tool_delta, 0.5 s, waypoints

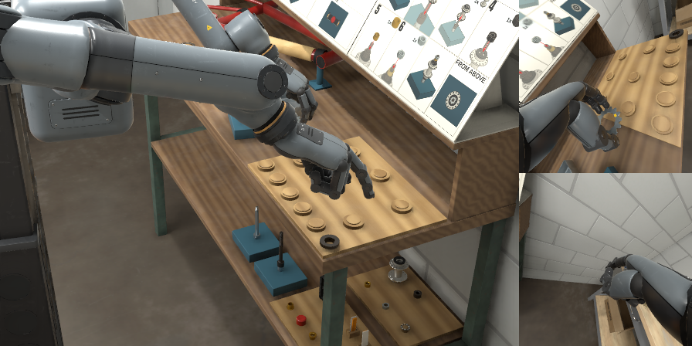R 98 731 1027, 9 100 -1, 99 -9 -12, 0, tips 35 77 95, 30 110 121, 6 40 65, -13 38 60. L 69 992 1711, 0 100 0, -96 0 28, 54, tips 17 -11 124, 27 -81 125, 6 -81 125, -13 -41 59. Base. Camera 1094, 0 56 83, 100 0 0

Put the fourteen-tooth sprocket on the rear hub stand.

R500500500t500500500i500499500m500500500r500500500 L450561438500500567485t500494500i500503499m500503500r500500500 B500500500
